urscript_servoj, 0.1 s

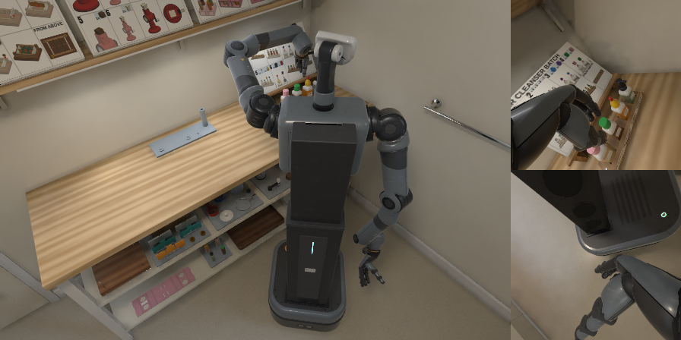R joints -22 20 -50 45 29 -41 -20, -119 -298 467, -80 -39 -46, 23 52 -82, 96, tips 17 -13 122, 29 106 123, 6 107 125, -18 107 121. L joints 104 55 -92 83 -101 64 -116, 660 83 1133, 3 -2 -100, -99 -15 -3, 28, tips 17 -24 124, 26 -69 124, 6 -69 125, -13 -41 66. Torso joints 707. Base. Camera -820 47 1896, 69 16 -70, 15 -99 -8
servoj([-0.3812, 0.3419, -0.8750, 0.7823, 0.5040, -0.7094, -0.3426]) # right
rq_move(0) # right
set_thumb([0.017, -0.013, 0.122]) # right
set_index([0.029, 0.106, 0.123]) # right
set_middle([0.006, 0.107, 0.125]) # right
set_ring([-0.018, 0.107, 0.121]) # right
servoj([1.8089, 0.9597, -1.6064, 1.4430, -1.7705, 1.1140, -2.0275]) # left
rq_move(180) # left
set_thumb([0.017, -0.024, 0.124]) # left
set_index([0.026, -0.069, 0.124]) # left
set_middle([0.006, -0.069, 0.125]) # left
set_ring([-0.013, -0.041, 0.066]) # left
set_torso([0.707])
set_base([0.000, 0.000, 0.0000])

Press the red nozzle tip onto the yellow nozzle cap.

halt
